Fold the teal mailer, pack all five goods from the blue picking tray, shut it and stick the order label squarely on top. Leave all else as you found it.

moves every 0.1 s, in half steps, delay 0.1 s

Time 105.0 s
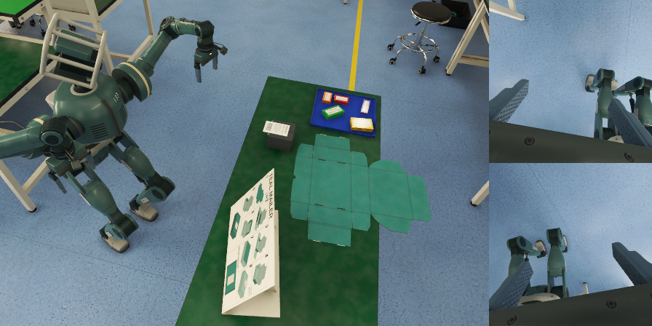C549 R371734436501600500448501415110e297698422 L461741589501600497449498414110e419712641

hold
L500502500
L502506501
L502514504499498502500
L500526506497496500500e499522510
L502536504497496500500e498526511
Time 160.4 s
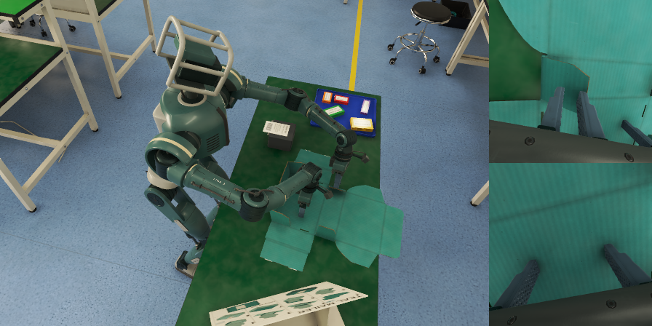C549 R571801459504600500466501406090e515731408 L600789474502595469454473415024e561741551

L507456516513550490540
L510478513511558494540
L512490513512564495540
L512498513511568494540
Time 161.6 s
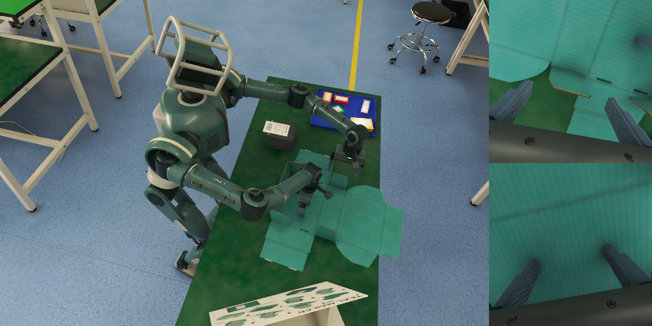C549 R571801459504600500466501406090e515730408 L609783487494600498404495527100e562729541

L499562502503506503504
L486544504502500504500
L475518508500500503506
L470490511500500503500
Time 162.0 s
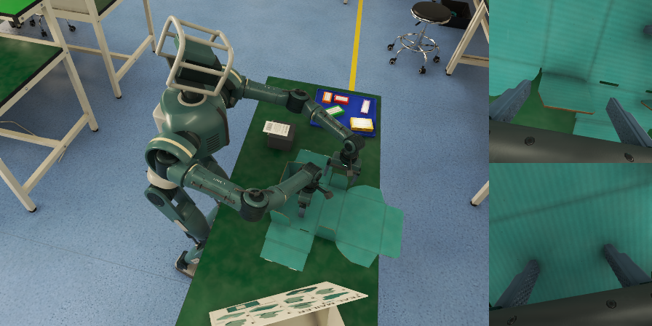C549 R571801459504600500466501406090e515730408 L606793488492600501406493533109e562733540

L467474511500498506500
L464468511503500508500
L460470516503500508500
L456478518503500508500
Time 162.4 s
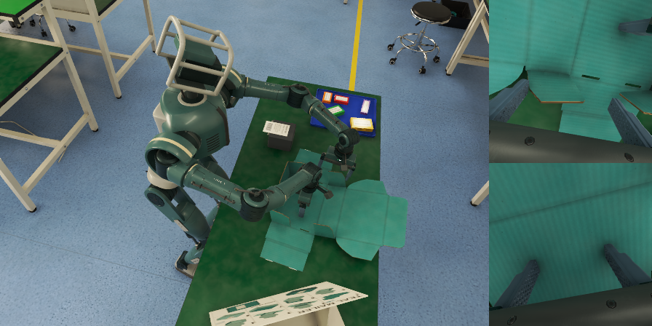C549 R571801459504600500467501406090e515730408 L599787491490600501406491533110e562733547

L455484519503500508500
L450492518503500508500e498496536
L448498521502500510500
L448506521504500514500
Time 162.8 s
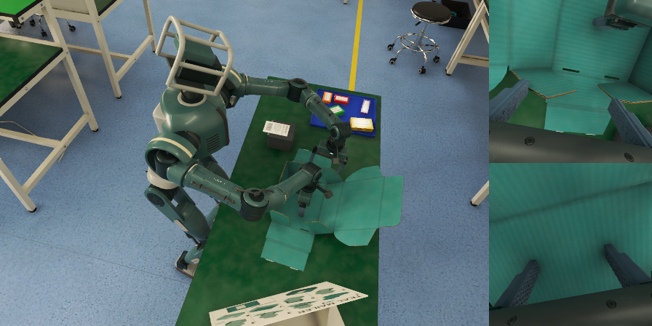C549 R571801459504600500468501405090e515730408 L590782494489599502406489532110e562731555

L456514518505500515500
L472518511505500512500
hold
hold
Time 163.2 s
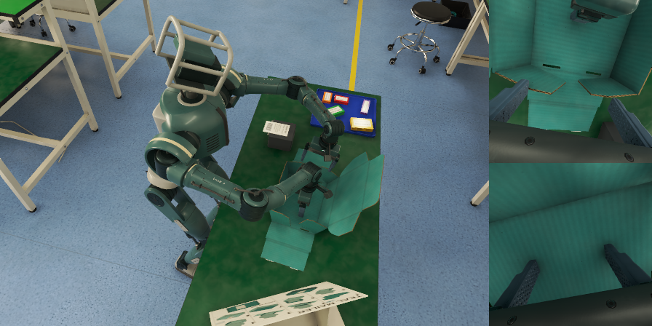C549 R571801459504600500468501405090e515731408 L582781497485599503407485532110e562732560

hold
L495526506500498497500
L489534509496496489489
L481534513500498497500
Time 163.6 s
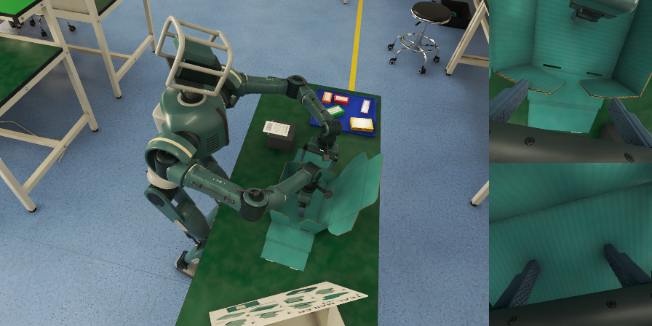C549 R571801459504600500468501405090e515731408 L582782497490599501406490531110e562732561

L477530512504500511480
L484532507503498508500
L489534504501498498486
L496534502500500497500
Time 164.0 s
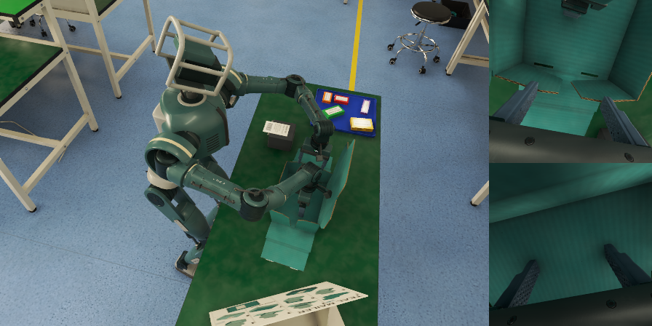C549 R571801459504600500468501405090e515731408 L578785499492600500405493530082e561734566

L495532503500502500487
L495536503
L496534502502500504500
hold
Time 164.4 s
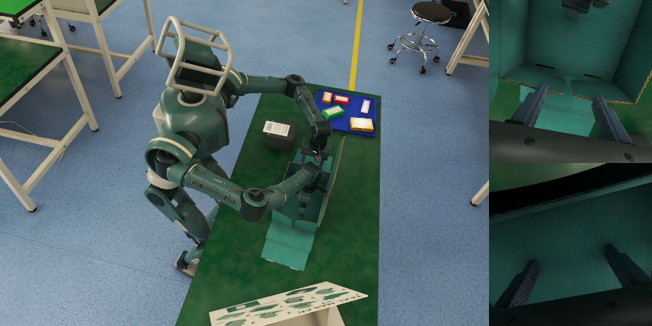C549 R571801459504600500468501405090e515731408 L578787499495600499405495531062e560735567

hold
hold
R500498497500502500460
R498466496500502503460
R498422496502500501460 L495532503
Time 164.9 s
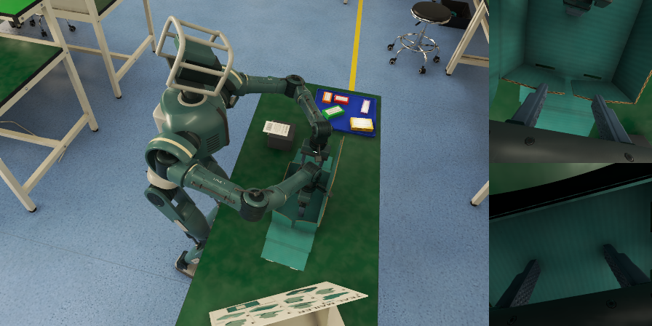C549 R570800459503600500468501405083e515730408 L578787499494600499405495531061e560735567

R495394493502498501461e494438482
R487396484500498503500
R482414472500498503470
R473446445
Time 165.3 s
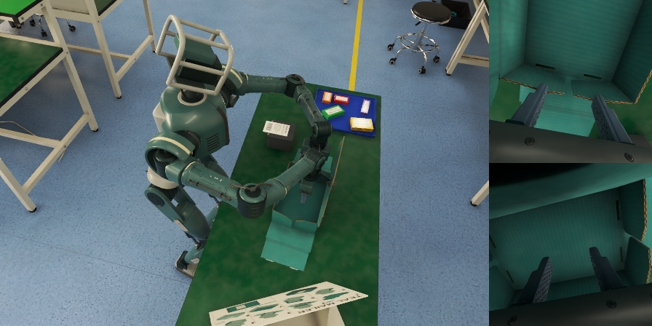C549 R568778457502600500469501405047e513719404 L578787499494600499405495531062e560735567

R464480419500500503479
R459500404
R460504400500500503489
R461502395
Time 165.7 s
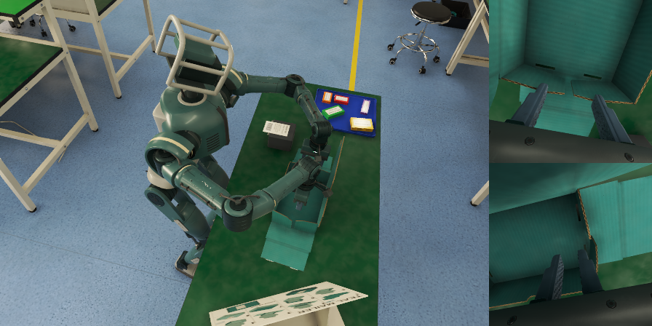C549 R560774439502600501469501405017e503715390 L578787499494600499405495531062e560735567

R459502391500500500495
R463508392
R467518398
R467536406e441512468
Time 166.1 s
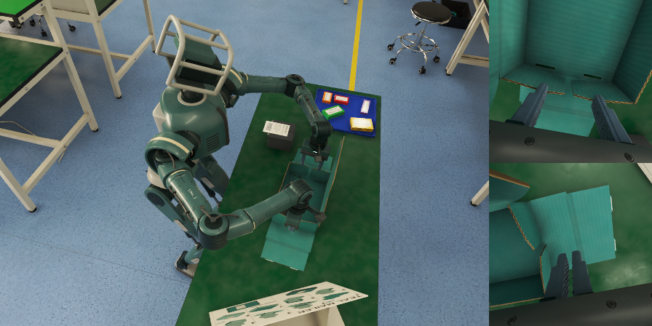C549 R551774415502600501469502405007e486717377 L578787499494600499405495531062e560735567

R468552412e444516473
R473566418e454524479
R479572429499500502503e465524486
R488570453499500502503
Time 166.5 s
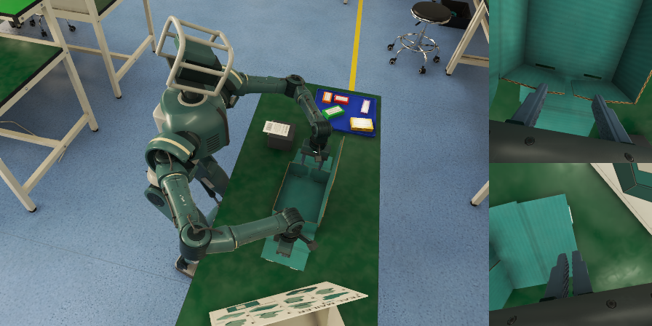C549 R544786396501600501469501405007e474721370 L578787499494600499405495531062e560735567

R496562480500500500497
R501538496
hold
hold
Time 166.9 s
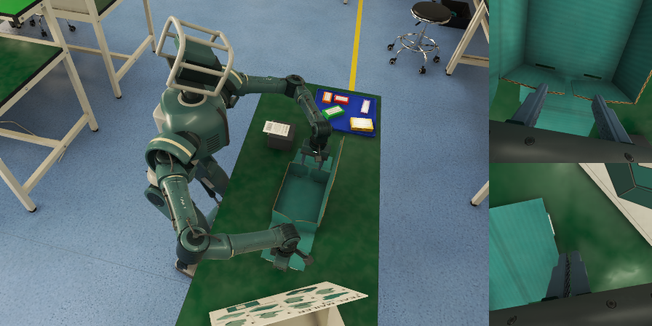C549 R543797392501600501469501405004e472725370 L578787499494600499405495531062e560735567

hold
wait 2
R502524501495502503500
R503540503490502505500
R505532512492500503500
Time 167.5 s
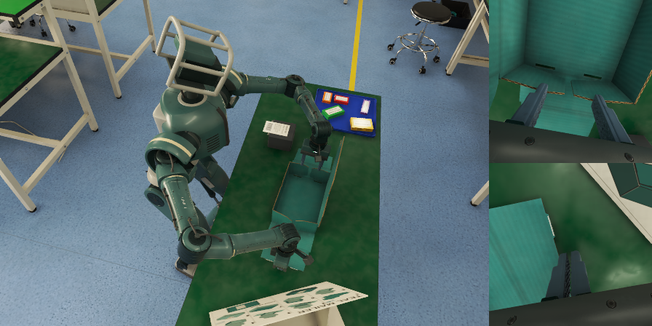C549 R543800392500600498468498405004e473725370 L578787499494600499405495531062e560735567

R507510519
R508490518506500500500
R508476515511500496500
R510464519511498496500
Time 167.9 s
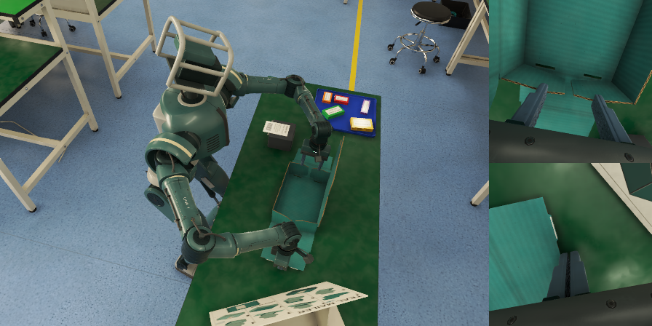C549 R543801393499600497468497405002e475727371 L578787499494600499405495531062e560735567

R508466518507498498500
R503492505
R498520490
R495536488
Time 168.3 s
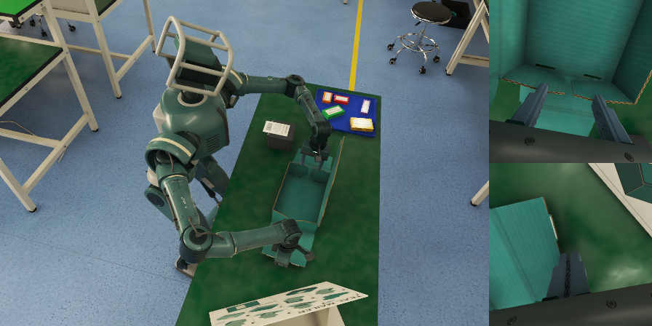C549 R544797394501600500468500405003e474725370 L578787499494600499405495531062e560735567

R498536493
R502524504
R507506514504500498500
R507486516519500493500
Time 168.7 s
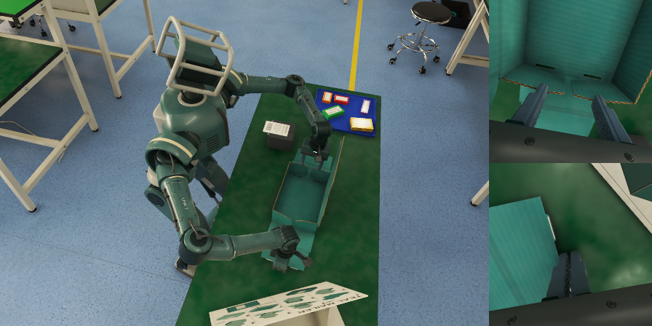C549 R543802393501600501468501405003e473727370 L578787499494600499405495531062e560735567

R508468518537500487500
R512458526547498485500
R515456531548498484500
R517458541540500484500
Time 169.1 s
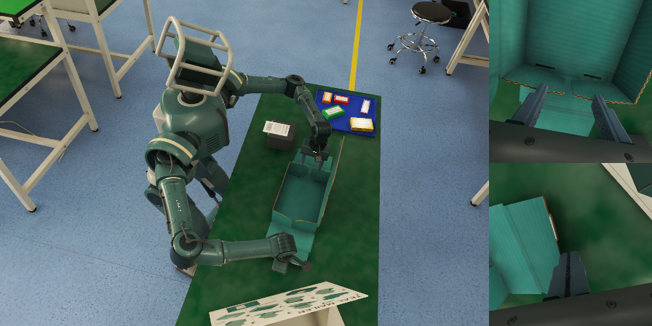C549 R544794395509596526470528409002e467728368 L578787499495600499405495531062e560735567

R519468548526500491500
R518496547500500500500e525492505
R516522537477500509500
R512538529465500513500
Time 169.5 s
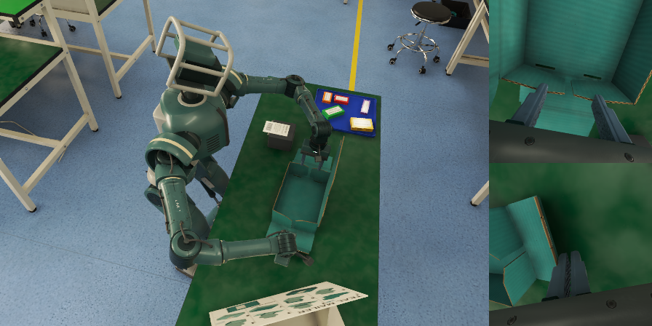C549 R547790403513593535471537412004e466728368 L578787499494600499405495531062e560735567

R508548525460500513500
R506560526460500516500
R509548523467500514500
R509524521478500507500
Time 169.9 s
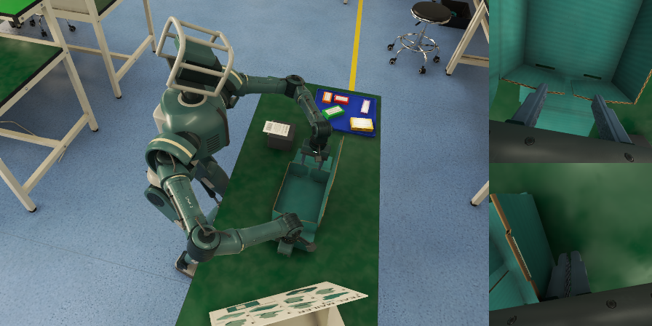C549 R549800409503600508469509405004e479727373 L578787499494600499405495531062e560735567

R510512522
R510490522504500498500
R509472523514498496507
R510460525526498491500
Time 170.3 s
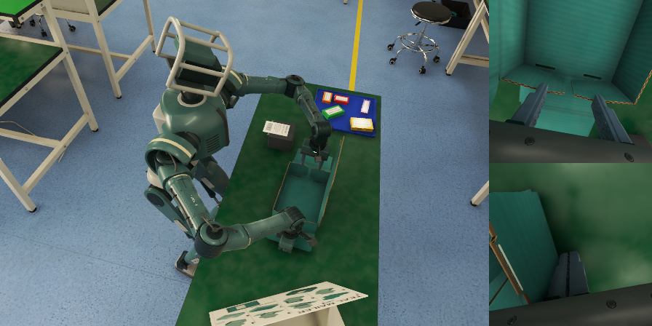C549 R549800411502600503468503405001e484727375 L578787499494600499405495531062e560735567

R512460526537498487514
R512464526544500485500
R512468532548500484514
R514474536547500482500
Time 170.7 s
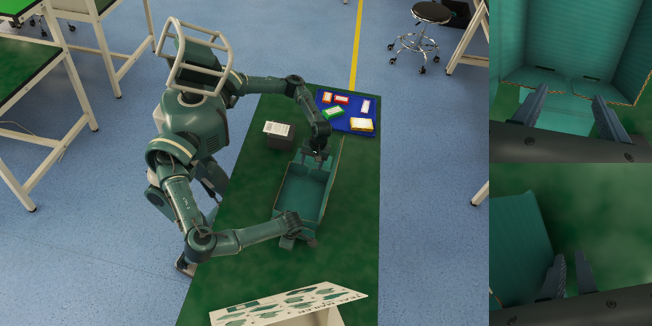C549 R551791415511595530470532410018e477727372 L578787499494600499405495531062e560735567

R516482543546500484516
R517492541541500486500
R515502531537500487509e489528501
R503508500529500491500e479520497
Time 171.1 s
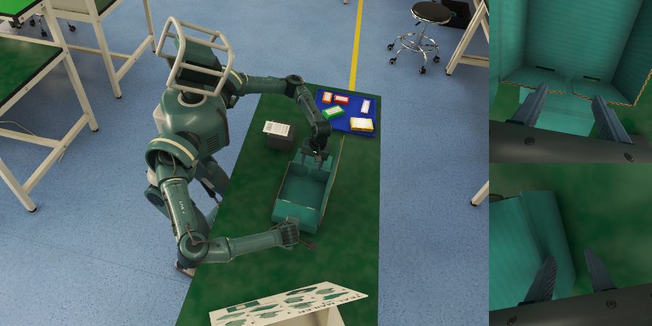C549 R553787423521578558476562425043e471733370 L578787499494600499405495531062e560735567

R492510467521500491505
R485512447516500493500
R483510443514500496505
R486492449510500498500e471514496
